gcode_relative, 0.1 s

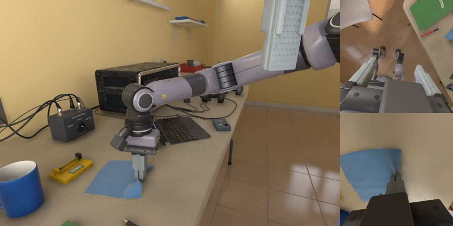R 464 -437 772, 4 -2 -100, -86 50 -5, 2. L 400 -57 1086, 0 0 -100, 0 -100 0, 94. Camera 538 13 1095, -32 -89 -33, -94 34 -2

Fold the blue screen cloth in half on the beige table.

T1 G91 G1 X0.4 Y-0.1 Z3.5 A0.0 B0.0 C0.0 S0.1
